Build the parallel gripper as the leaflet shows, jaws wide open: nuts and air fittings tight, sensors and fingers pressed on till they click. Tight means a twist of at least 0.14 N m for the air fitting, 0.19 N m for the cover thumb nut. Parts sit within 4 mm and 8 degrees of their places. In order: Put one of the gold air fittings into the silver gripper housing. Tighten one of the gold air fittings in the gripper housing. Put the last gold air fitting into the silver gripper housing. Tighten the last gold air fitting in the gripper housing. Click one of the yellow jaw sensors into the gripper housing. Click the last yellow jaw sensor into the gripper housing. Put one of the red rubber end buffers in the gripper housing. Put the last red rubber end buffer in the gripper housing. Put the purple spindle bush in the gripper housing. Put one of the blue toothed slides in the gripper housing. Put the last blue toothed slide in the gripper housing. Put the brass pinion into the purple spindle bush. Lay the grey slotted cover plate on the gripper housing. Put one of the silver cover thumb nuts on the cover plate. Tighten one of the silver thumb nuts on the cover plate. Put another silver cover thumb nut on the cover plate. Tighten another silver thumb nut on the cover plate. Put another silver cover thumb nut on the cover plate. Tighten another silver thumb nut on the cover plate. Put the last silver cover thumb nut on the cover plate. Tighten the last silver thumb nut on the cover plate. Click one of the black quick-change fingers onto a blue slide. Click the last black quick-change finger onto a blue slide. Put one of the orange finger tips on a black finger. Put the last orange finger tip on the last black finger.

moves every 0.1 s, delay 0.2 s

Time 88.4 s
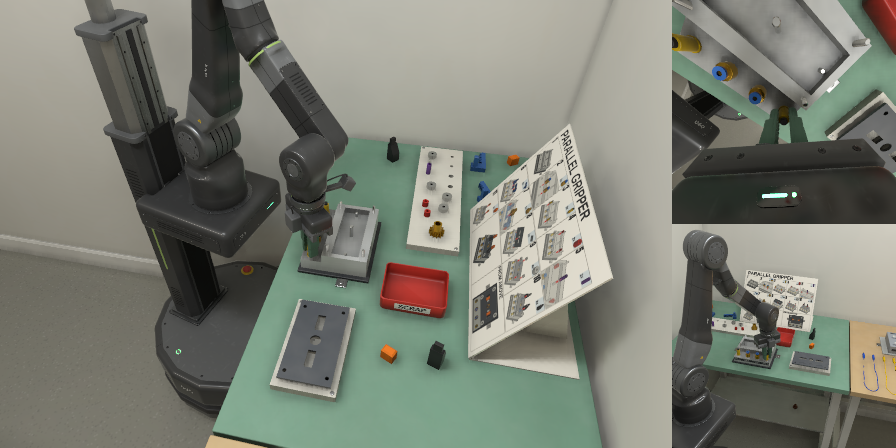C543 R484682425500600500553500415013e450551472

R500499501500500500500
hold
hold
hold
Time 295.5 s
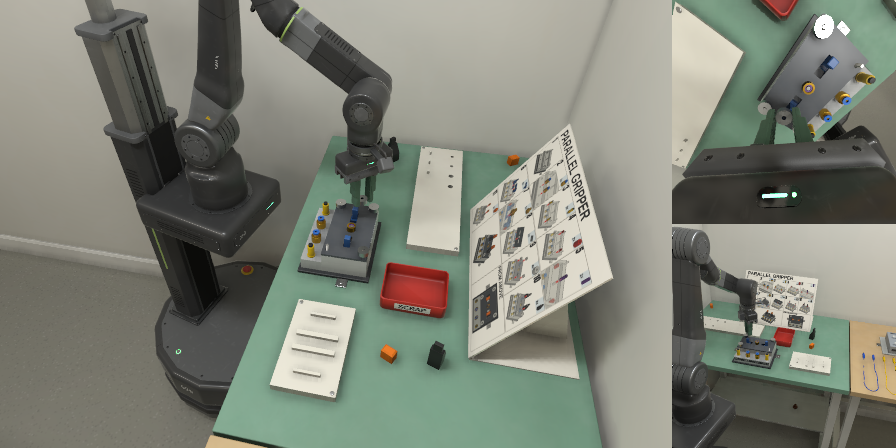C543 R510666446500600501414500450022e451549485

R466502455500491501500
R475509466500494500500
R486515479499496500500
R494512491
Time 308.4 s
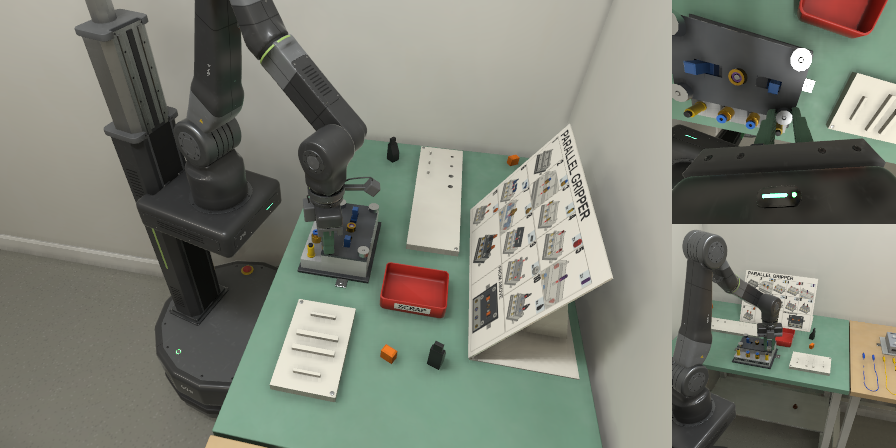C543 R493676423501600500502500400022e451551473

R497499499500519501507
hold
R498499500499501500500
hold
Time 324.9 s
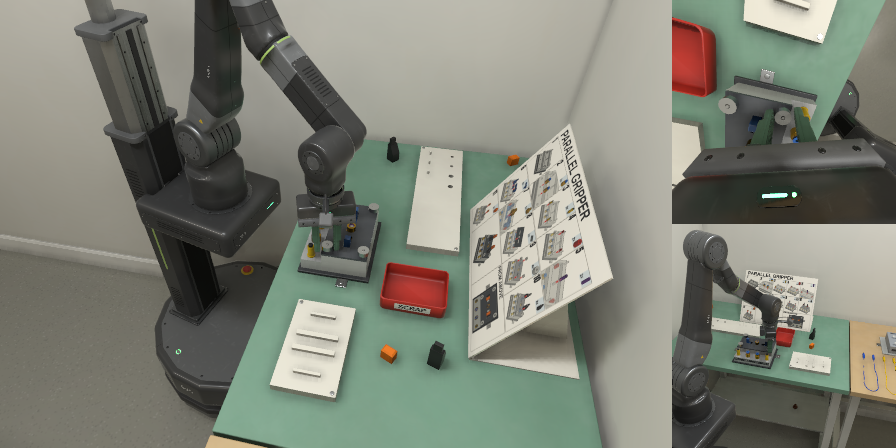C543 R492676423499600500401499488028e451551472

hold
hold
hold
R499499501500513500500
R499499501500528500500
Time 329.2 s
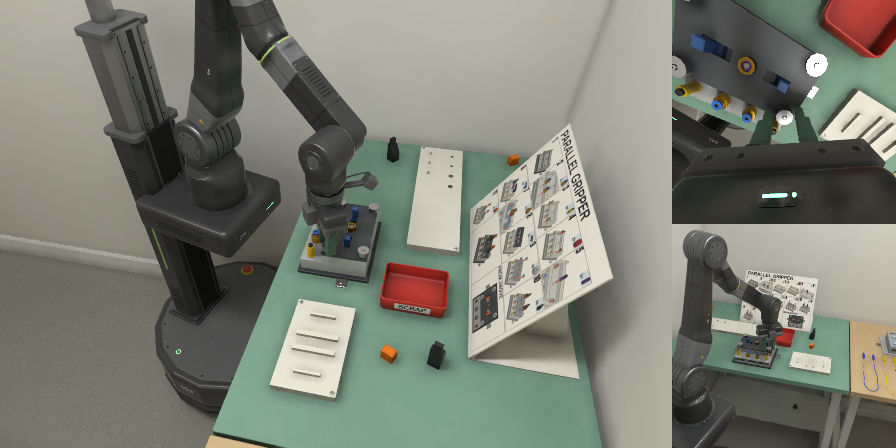C543 R493676423500600500536500407031e452551472

R512479486500496500500
R523487471500493500500
R532494461500489500500
R535497457500487500500
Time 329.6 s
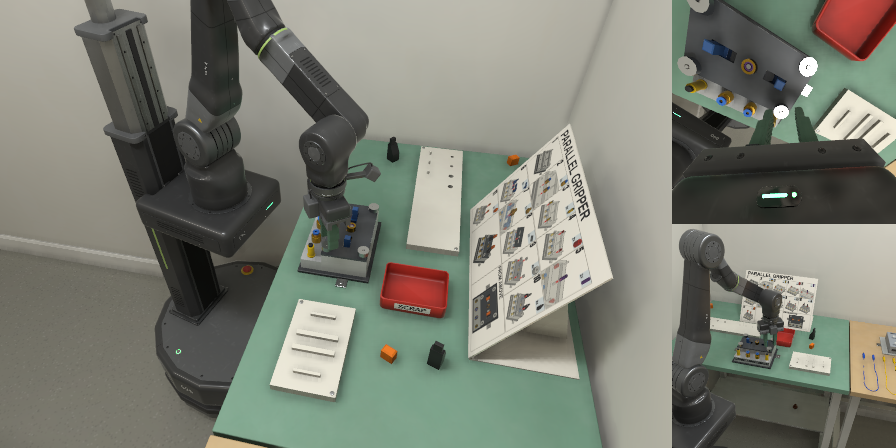C543 R495670421500600500538500407039e450550473

R537499457500485500500
R537500457500484500500
R537500457500484500500
R537500457499484499500
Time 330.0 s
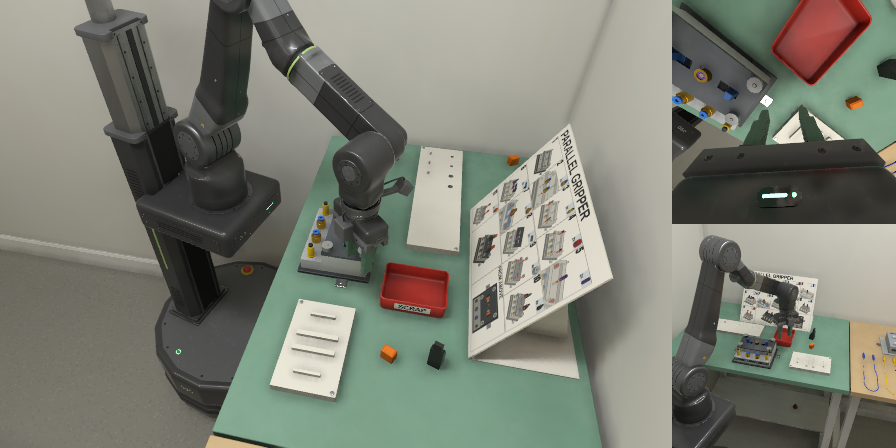C543 R510668403500600501555501416042e461558462

R537500458499484499500
R537499459499485500500
R536501460499487500500
R534504463500488499500
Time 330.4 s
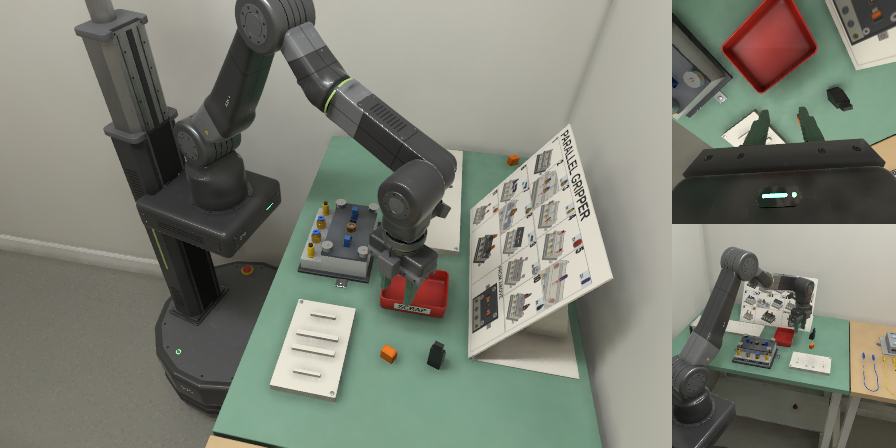C543 R527668384500600501573500432042e474570449

R525508472500492499500
R515510483499496499500
R506507493499498499500
R502503499
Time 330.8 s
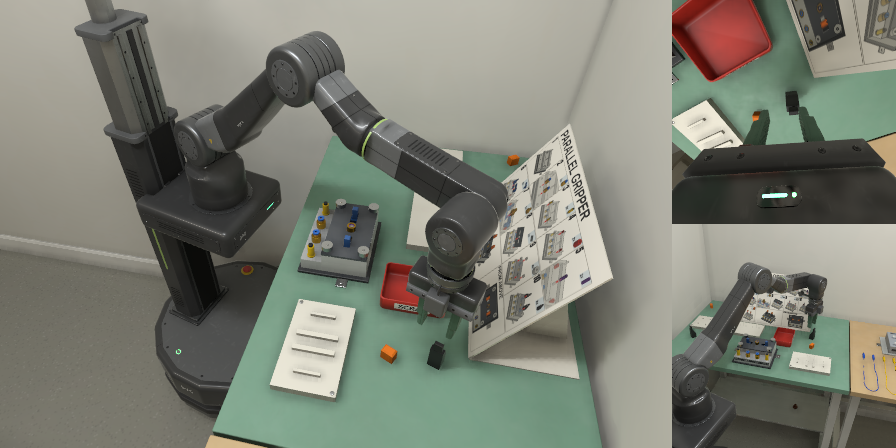C543 R541671368500600501584501446042e486587438

R500501501
hold
hold
hold
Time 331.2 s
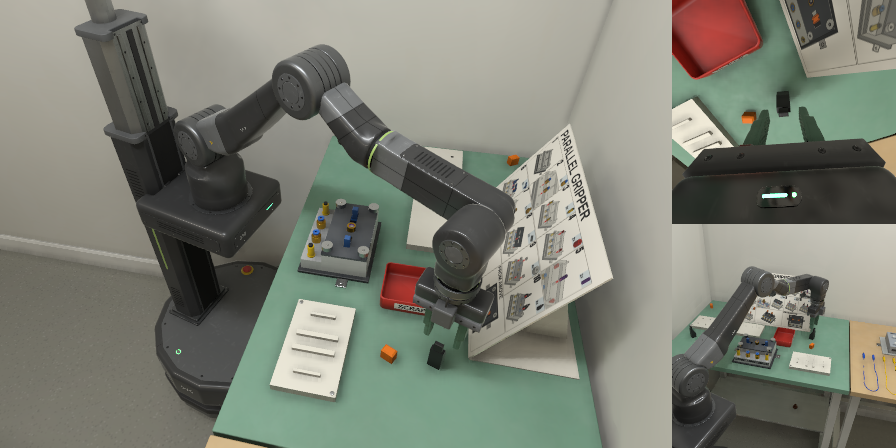C543 R543673366500600500585500447042e487590436

hold
hold
R500498502
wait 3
R498509500
R498519500
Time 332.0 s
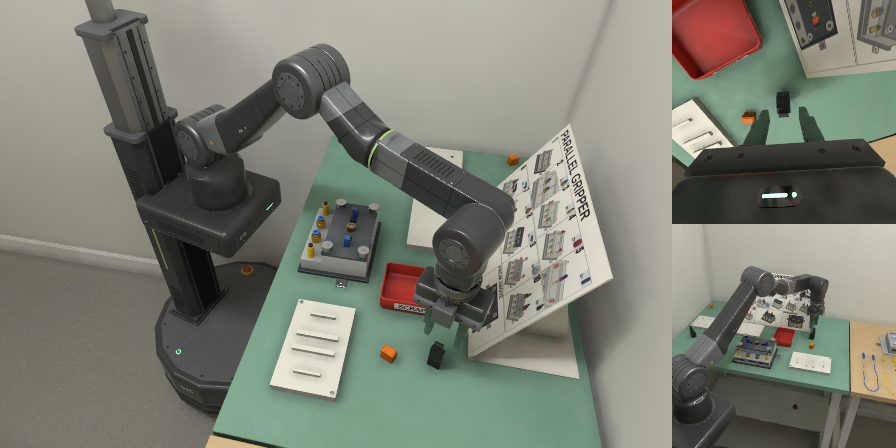C543 R543673366500600500585500447042e487590436

R498527500
R499528500
R499523500
R499514500
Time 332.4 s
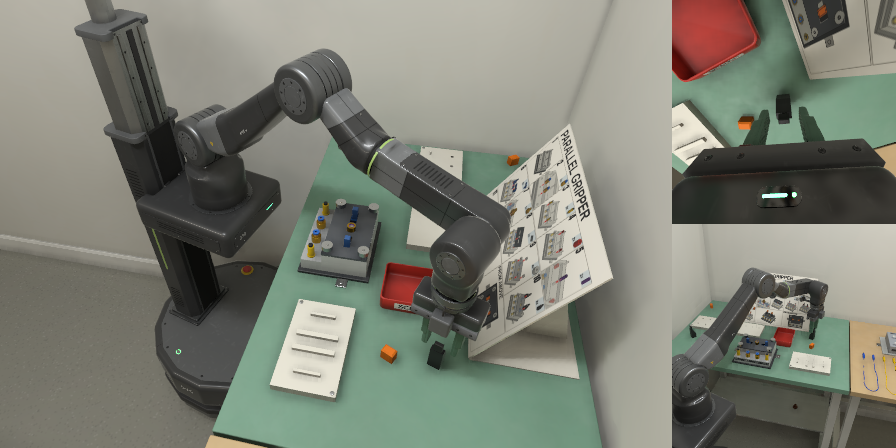C543 R543680366500600500585500447042e488592435

R498506501
R499501501
hold
R500499501500500500460
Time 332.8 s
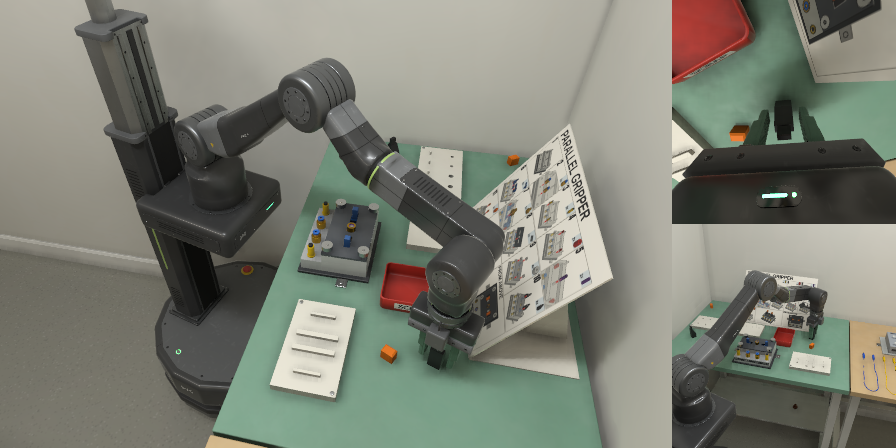C543 R542688366500600500585500447042e489595434

R500499501500500500460
R499499501500500500460
R499499501499500500460
hold
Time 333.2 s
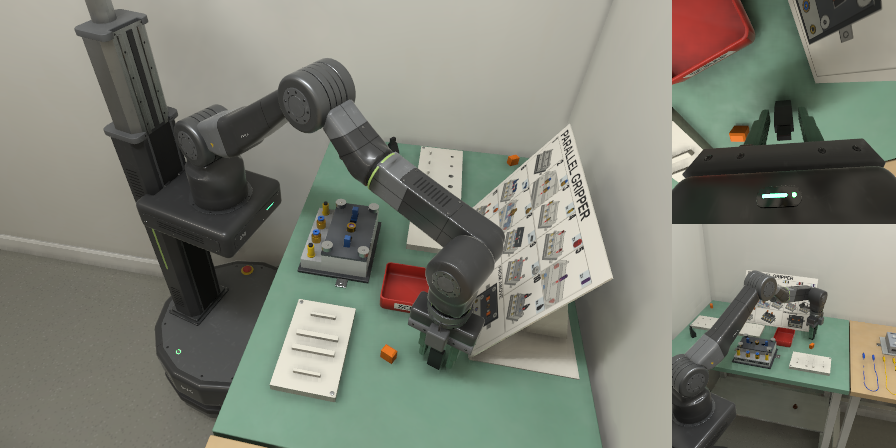C543 R542688365500600500585500447029e489595434

hold
hold
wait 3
R499492501
R498484503500499500500
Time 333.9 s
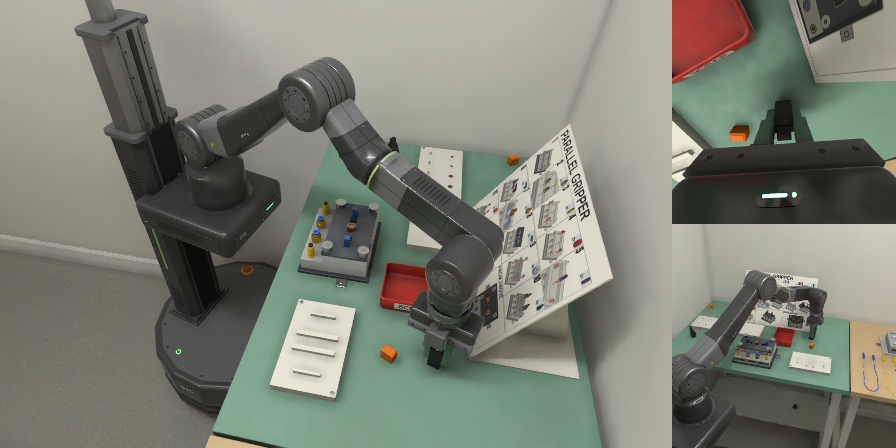C543 R542688365500600500585500447023e489594434

R494478514500498500500
R489476528500497500500
R484477542500496500500
R480480551500494500500
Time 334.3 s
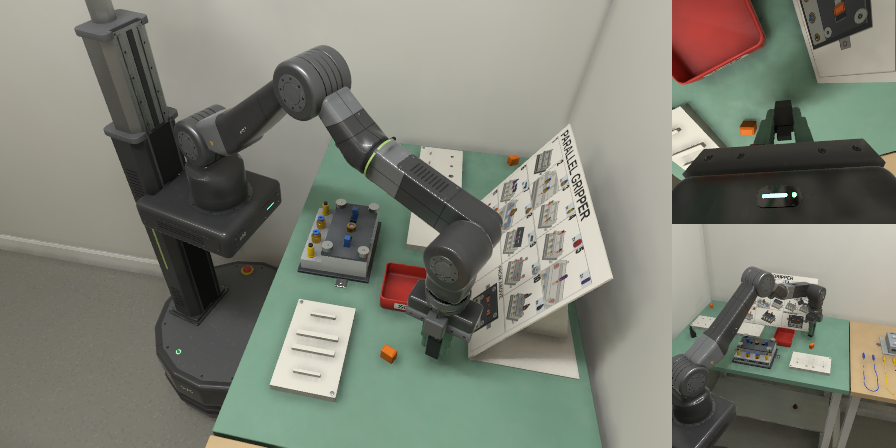C543 R541681369500600500586500449023e487590436

R478484556500493501500
R477486557501493501500
R477486557501493500500
R477485557501493500500
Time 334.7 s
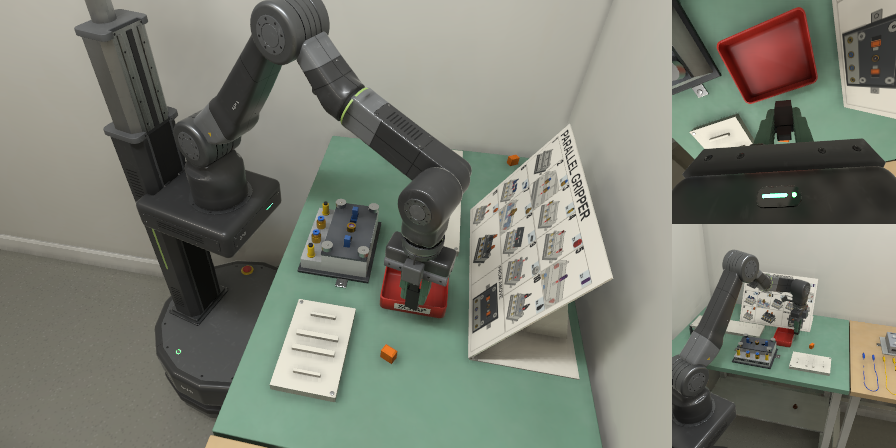C543 R532673391500600499590500457023e479572450

R476486558500492501500
R476487559500492501500
R477487559501493500500
R477487558501493500500
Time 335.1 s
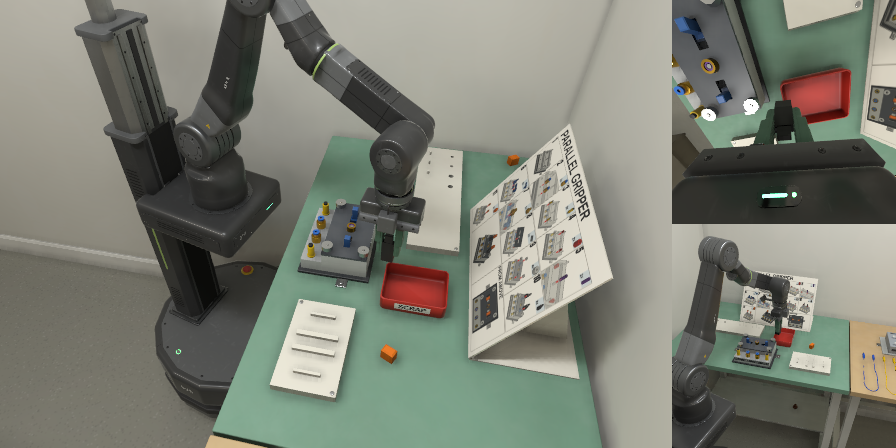C543 R522668416500600499595500468023e467559466

R478488557501494500500
R480490553501495500500
R484498540501496500500
R489505525
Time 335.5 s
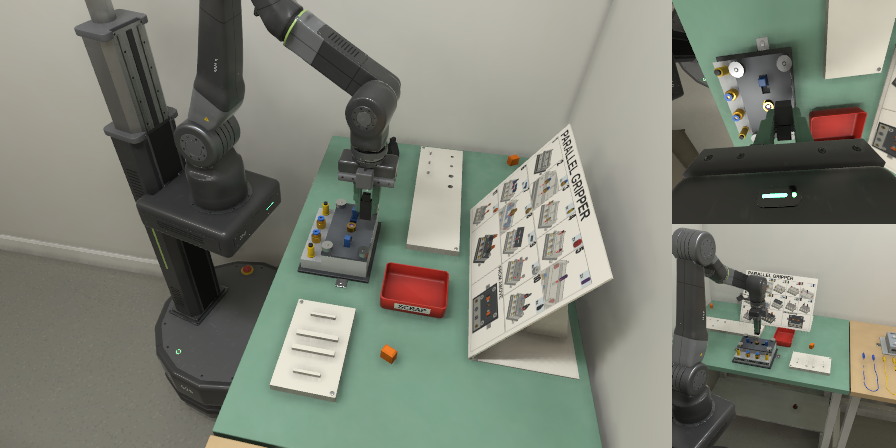C543 R512663441501600500597499477023e452550481

R495506511
R498504503
R500502500
R500501499
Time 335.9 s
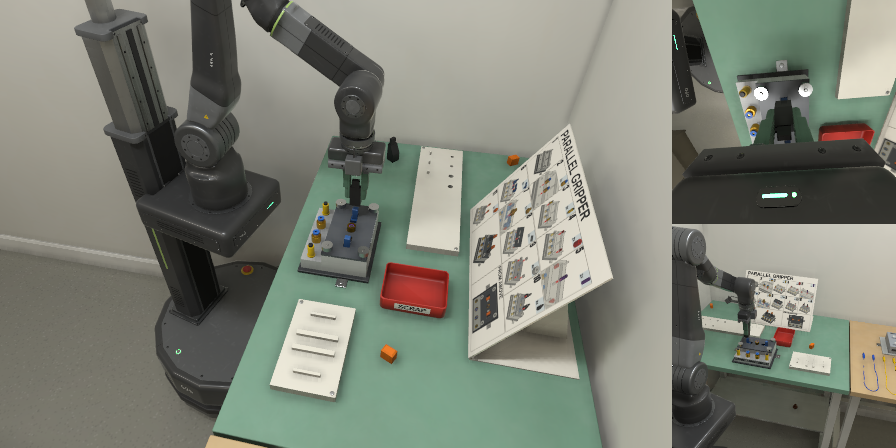C543 R508664450500600500598500479023e445547487

R500501499
hold
hold
hold
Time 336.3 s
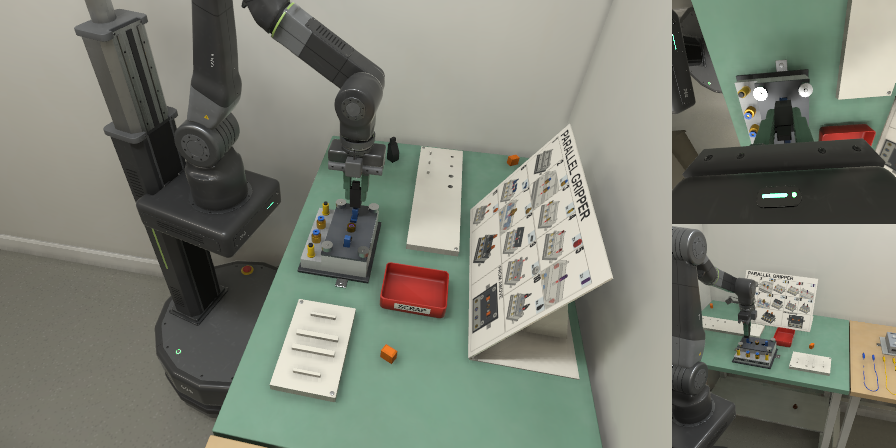C543 R508665450500600501598500479023e446548486

hold
hold
R499500500
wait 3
R499501499
R499503498
R499504498
R499505499499500500500
R499505500
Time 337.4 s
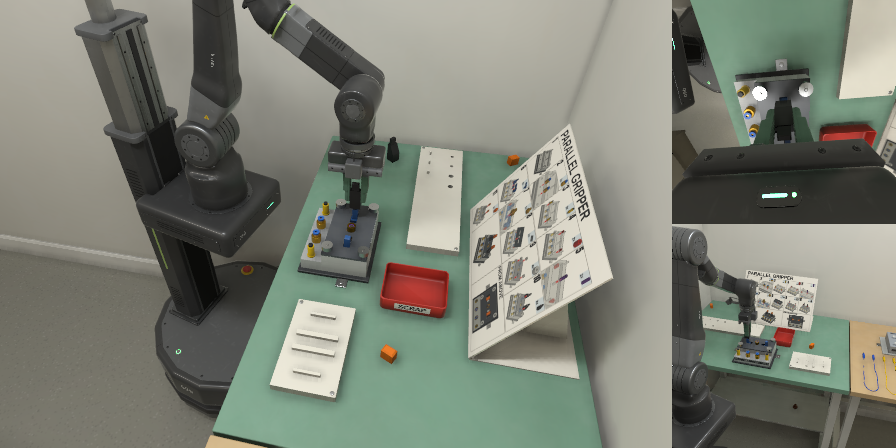C543 R508666449500600501598500479023e447548486

R499505500
R500505500
R500505500
R500505500
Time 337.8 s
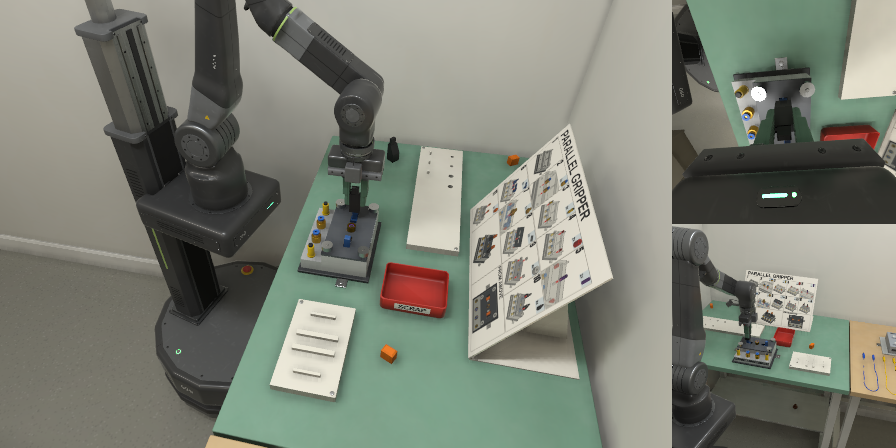C543 R508668449500600500598500479023e448548485

R499505500
R499505501
R499505501
R500505500
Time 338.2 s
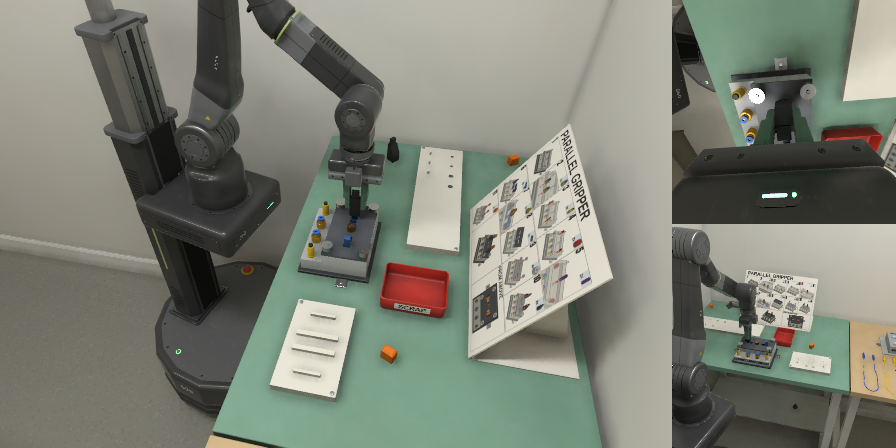C543 R508671449500600500598500479023e450549485

R500506500
hold
R500500500500500500500
hold
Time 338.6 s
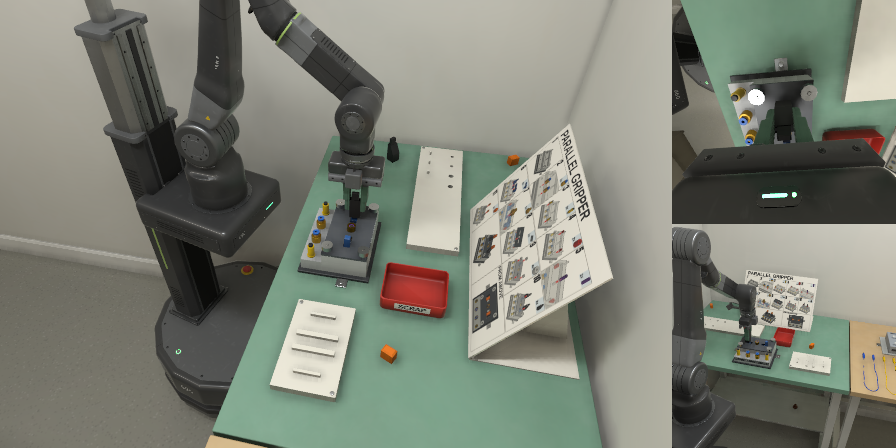C543 R508672449500600500598500479023e451549484

hold
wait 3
R499500500500500500514
R499500500500500500508
hold
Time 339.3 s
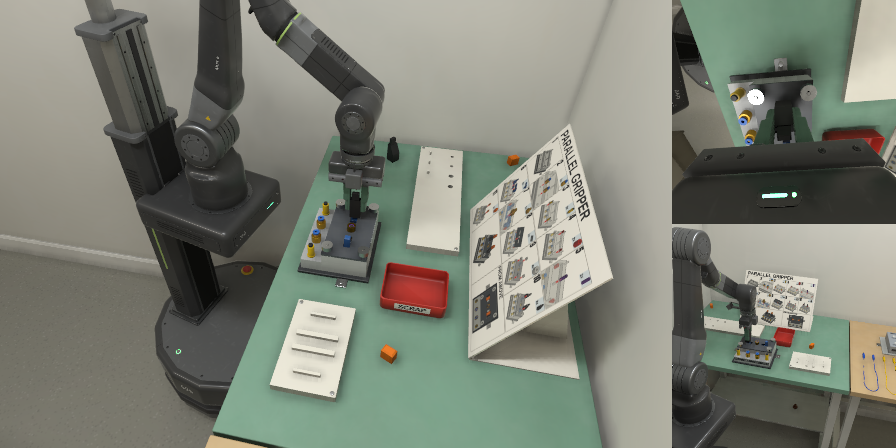C543 R508672449500600500598500479023e451549484

hold
hold
hold
hold
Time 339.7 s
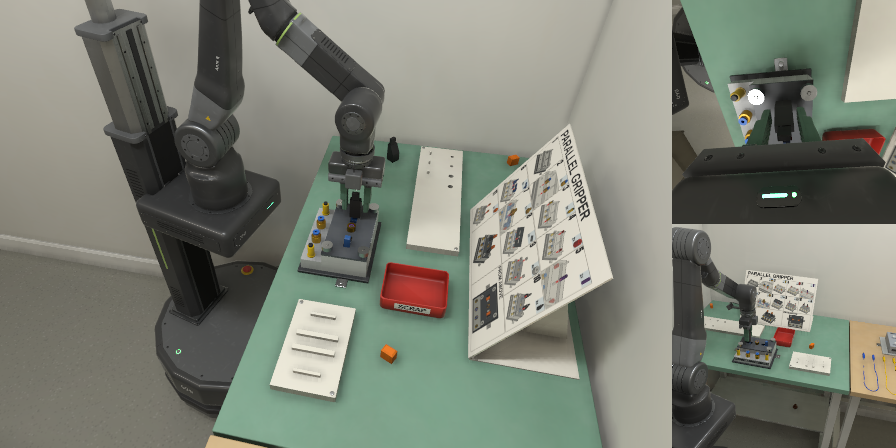C543 R508672449500600500598500479031e451549484

hold
R499486501
R499473501
R500463500
R502462504500500500511
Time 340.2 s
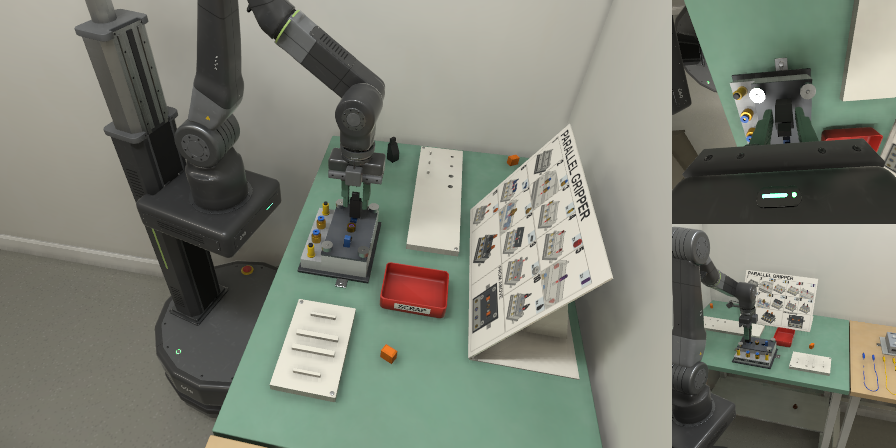C543 R508668449500600500598500479031e450549485

R509475523500495500500
R517493544500488500500
R521504556500484500500
R521508559500482500500
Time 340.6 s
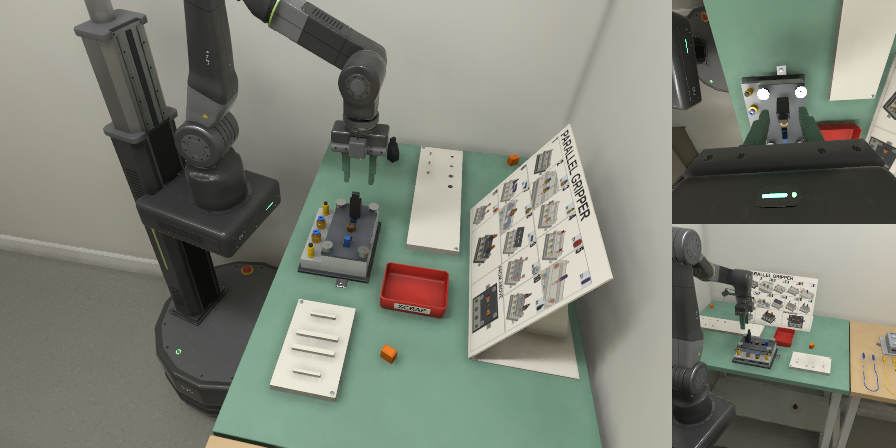C543 R511656456500600500599500485042e441546489

R522511559500480500500
R522512558501478500500
R522511558501478500500
R521510558501478500500
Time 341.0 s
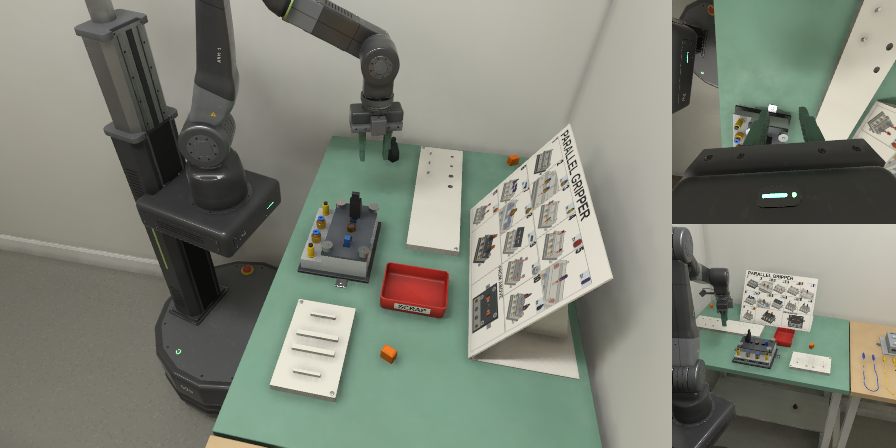C543 R520659481500600499599500513042e445547494

R520511558501478500500
R518512557501479499500
R518512555501481499500
R518512551501484500500
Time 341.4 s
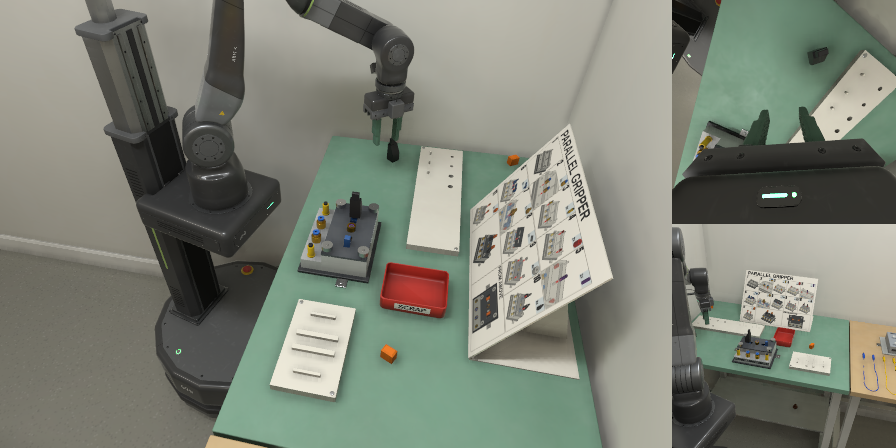C543 R529664506499600499590501544042e454550502

R514515538501489500500
R508517524501493500500
R503513510
R501507502
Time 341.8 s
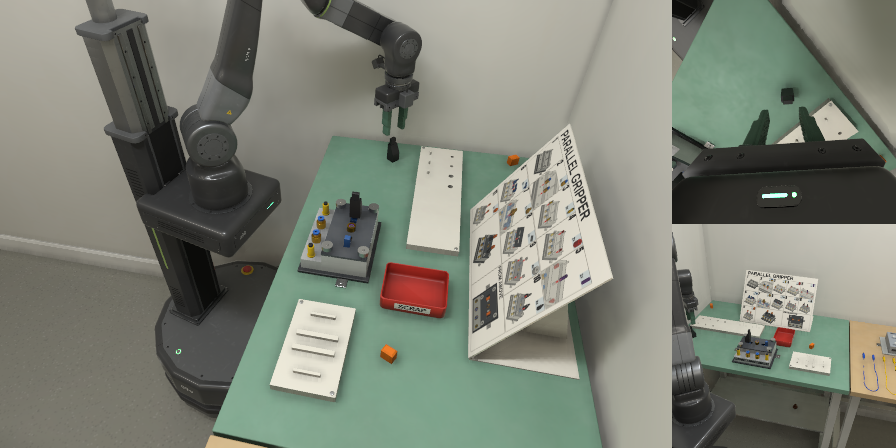C543 R536670525500600499579501562042e463554512

hold
hold
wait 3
R498499499
hold
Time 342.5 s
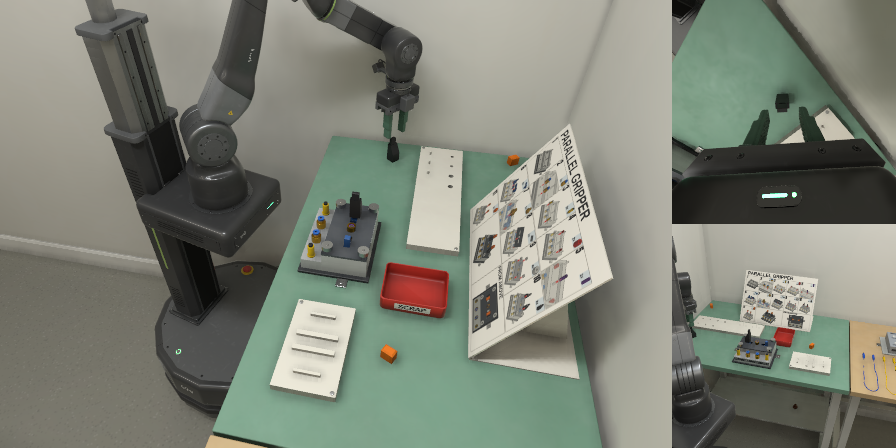C543 R537673527500600500578500563042e466556514

hold
hold
R500509497500502500500
R500519495500503500500
R500527496500503499500
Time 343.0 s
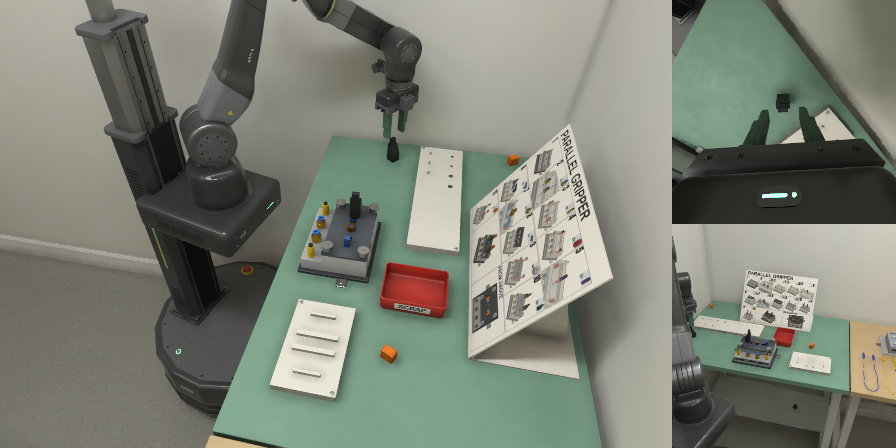C543 R537673527500600500578500563042e465556514

R499530497
R499525498500500500500
R499516499
R499506499
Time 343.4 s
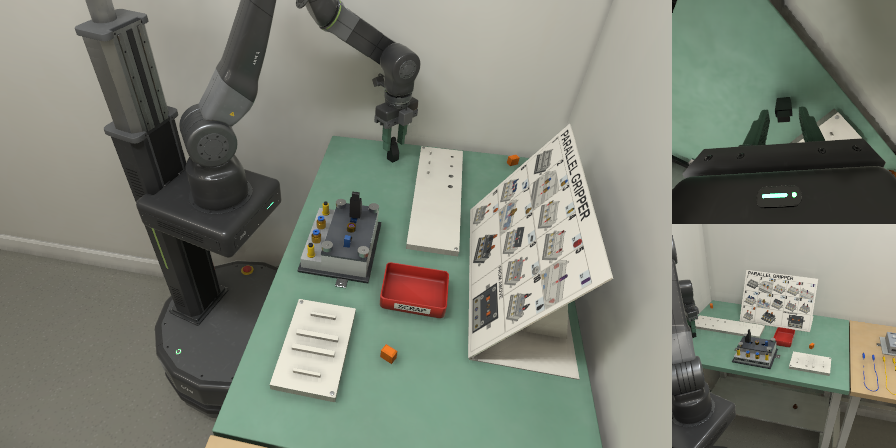C543 R537683526500600500580500560042e472559516

R499501499
hold
R499499500500500500460
R499499500500500500460
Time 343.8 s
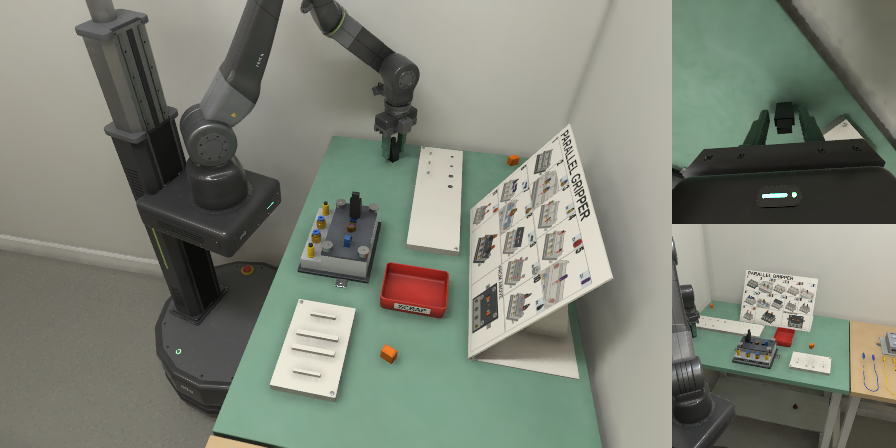C543 R537688525500600500580500560042e474561517

R499499500500500500460
hold
R499499499500500499461
hold
R499500499500500500500
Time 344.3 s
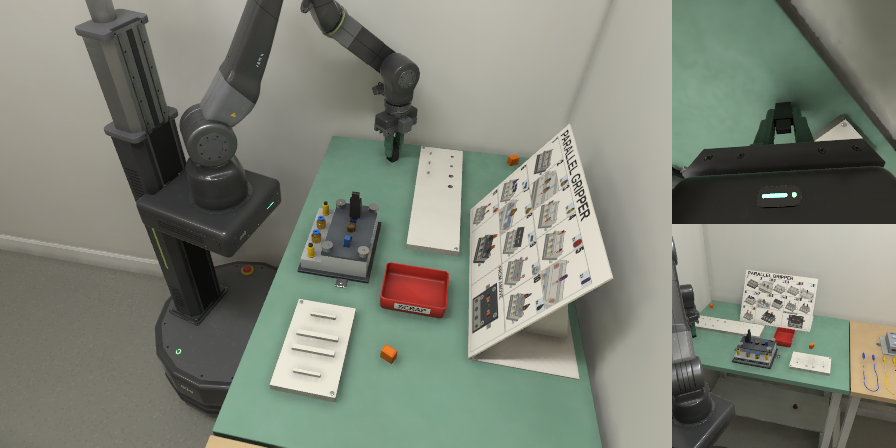C543 R537688525500600500580500560023e474561517

hold
hold
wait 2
R499493500
R499484499
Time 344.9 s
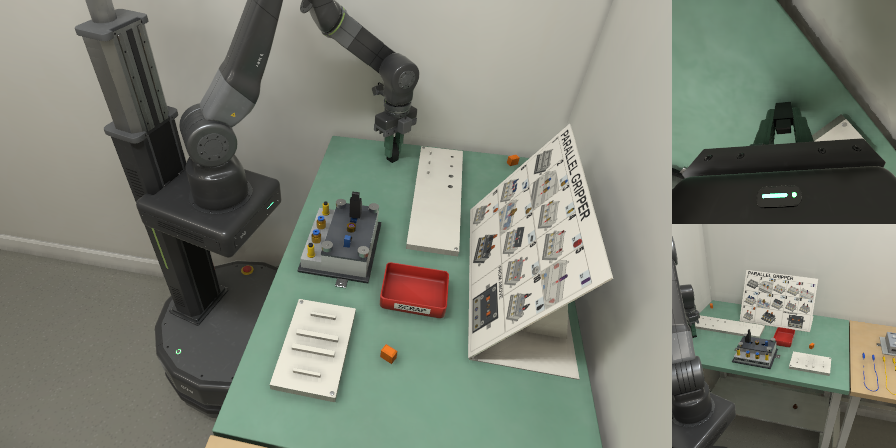C543 R537688525500600500580500560023e474561517

R497471494500503500500
R495461487500506500500
R490458472500508500500
R486461458500510500500
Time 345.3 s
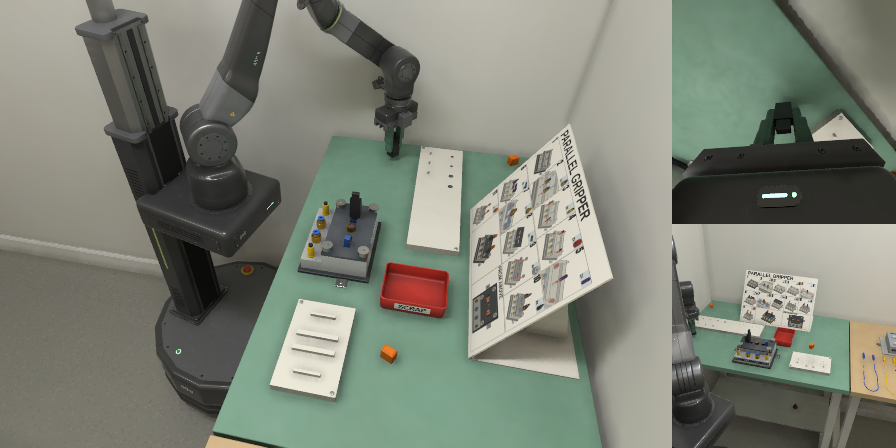C543 R537681524500600500581500559023e470558515

R484469448500511500500
R482478445500512500500
R480484442499514501500
R478485441499514501500
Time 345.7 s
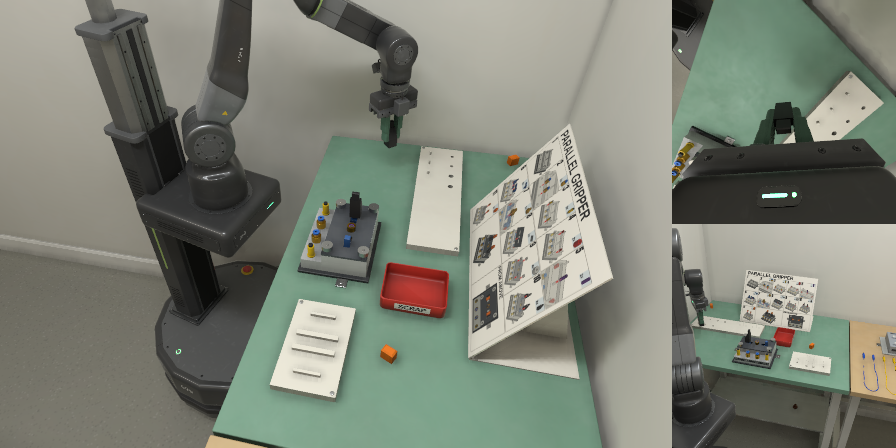C543 R532665508501600500589499547023e457551504

R478486441499514500500
R479486442499515500500
R480486442499515500500
R480486441500515500500
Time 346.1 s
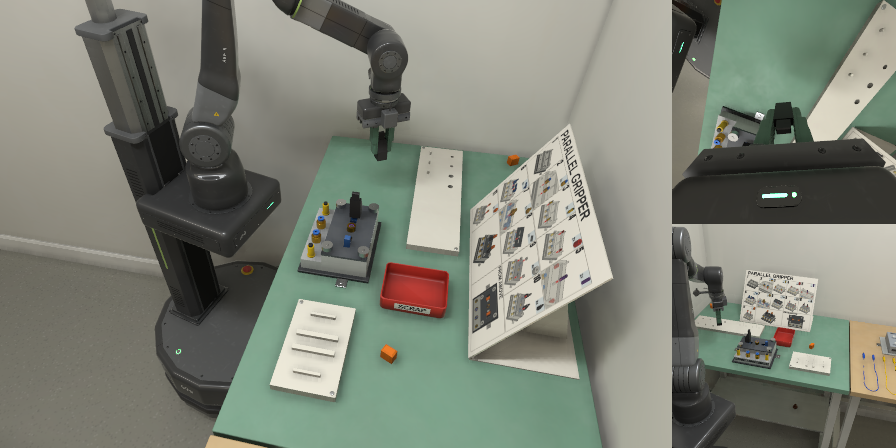C543 R523658483500600500596499527023e447547496

R479487440500514501500
R479488441499514501500
R479489441499513500500
R479494442499512500500
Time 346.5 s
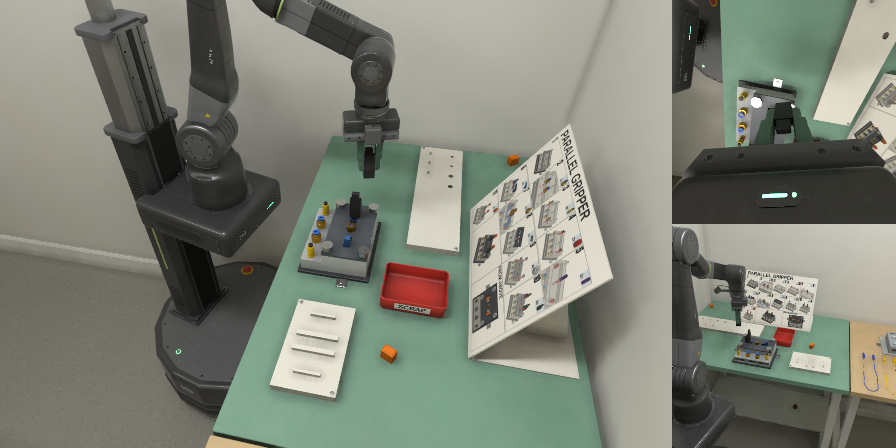C543 R514652458500600501600500505023e441546490

R481512449499511501500
R486528459499510501500
R492534476499507500500
R497531492499504500500
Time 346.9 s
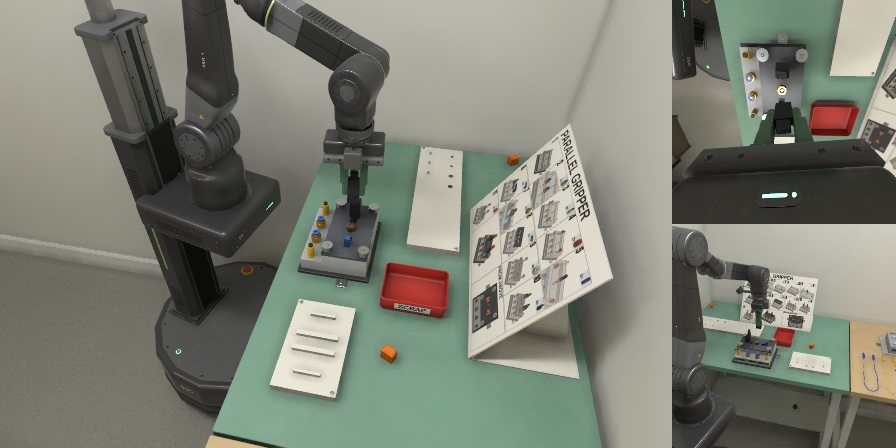C543 R506651434500600501599500487023e442547483

R499520499
R499509500
R499504500
R499502500
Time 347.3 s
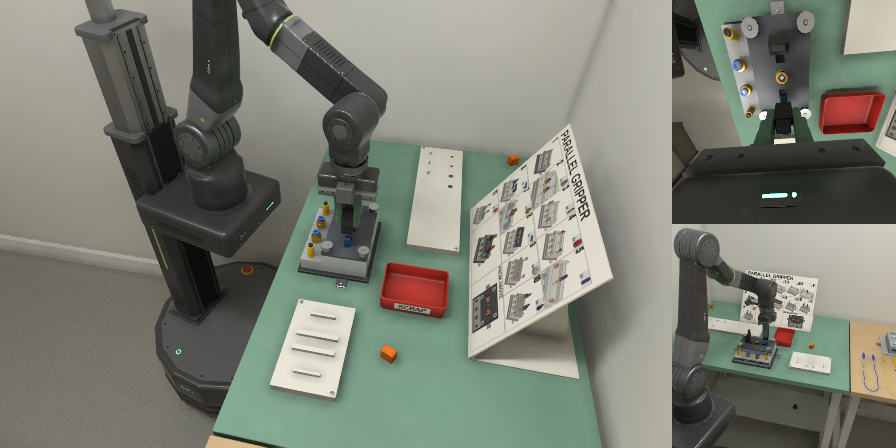C543 R504664427500600500598500480023e449549478

R499501500
hold
R500500500
hold
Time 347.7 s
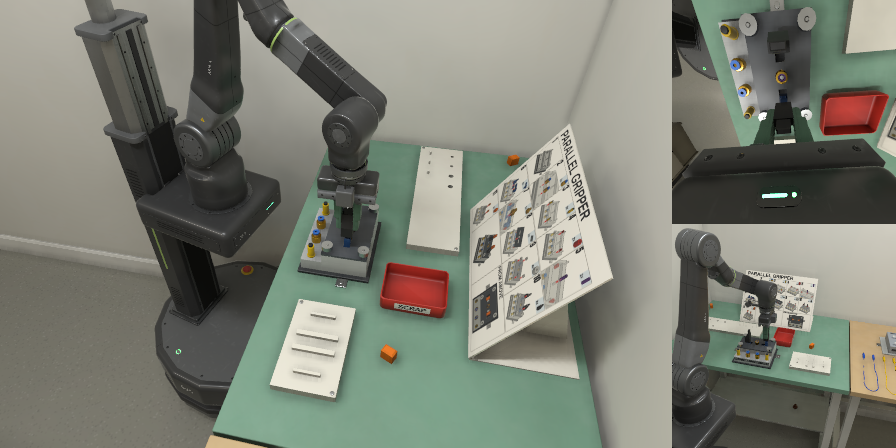C543 R503665427500600500598500480023e450550477

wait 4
R499499502
hold
hold
hold
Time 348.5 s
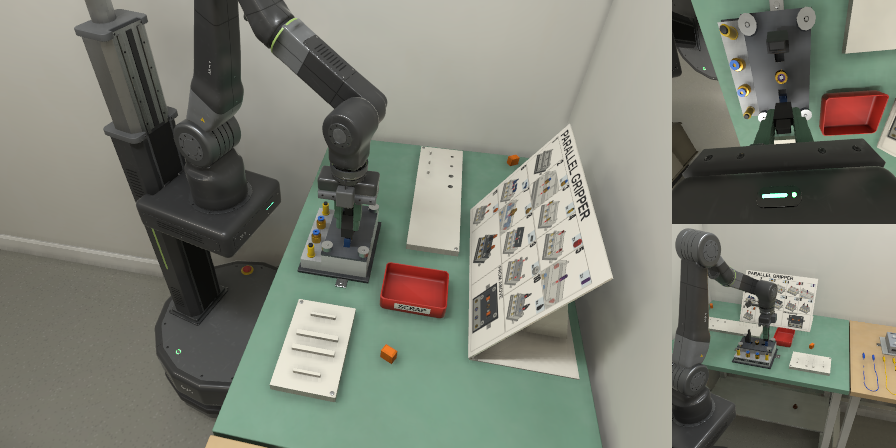C543 R504665427500600500598500480023e450550477

R500501500
R499503499500501500500
R499505499
R499505500500501500500
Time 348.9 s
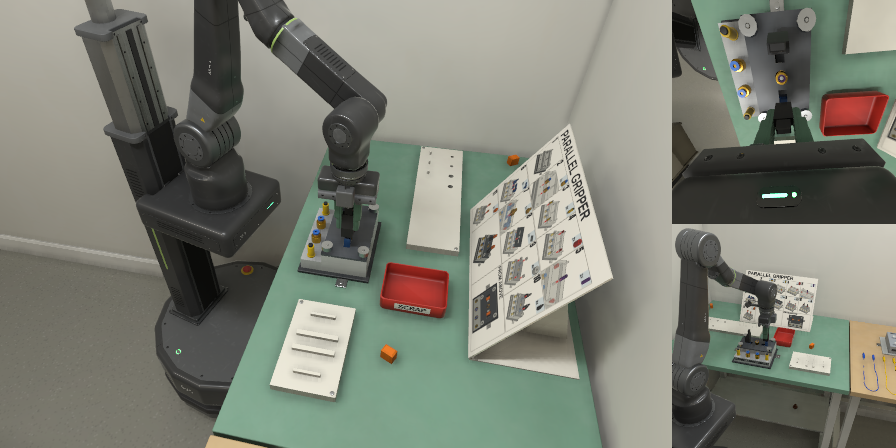C543 R504665427500600500598500480023e450550477

R500505500
R500505500
R499506501
R499506501
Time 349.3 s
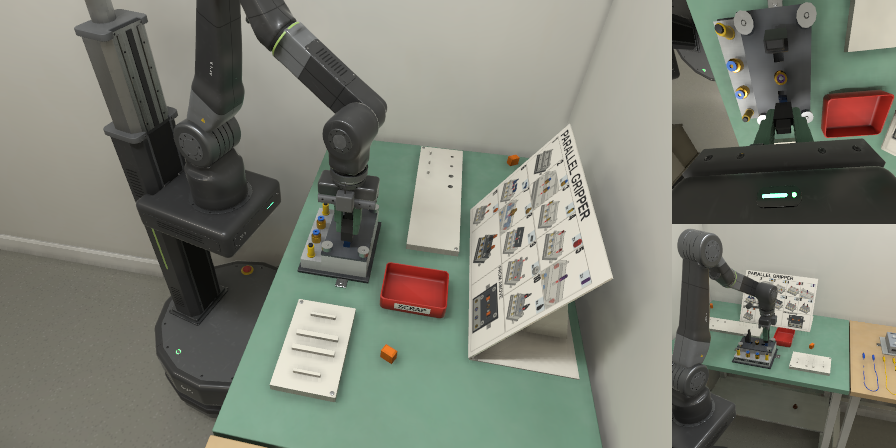C543 R504668427500600500598500478023e452550476

R499505501
R499505500
R499505500
R499505501
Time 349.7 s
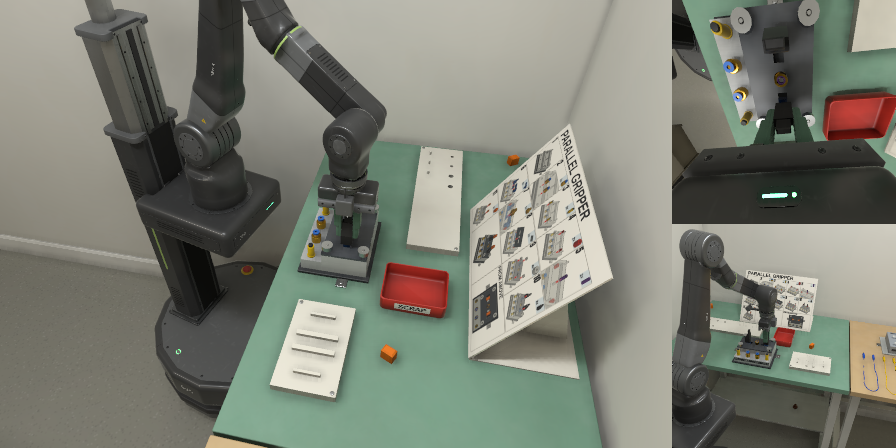C543 R503671427500600500598500478023e453551475

R499505501
R499506501
R499507501
R500500500500500500500
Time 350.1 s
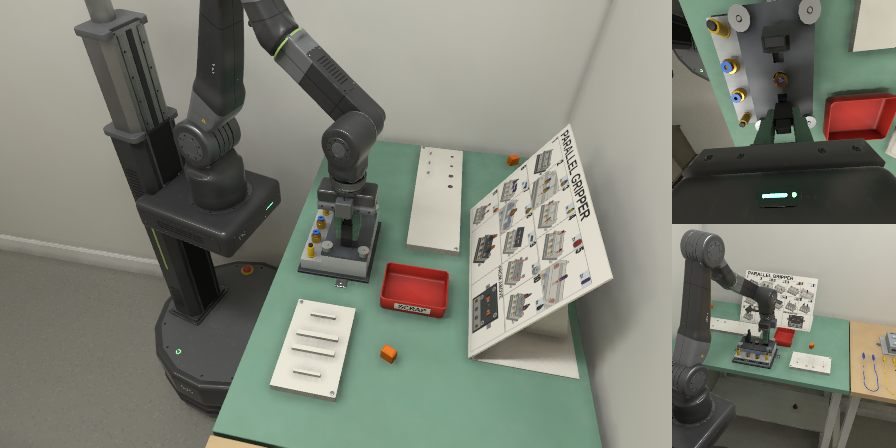C543 R503672427501600500598499479023e454551475

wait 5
R499500501500500500515
R499500501500500500508
hold
hold
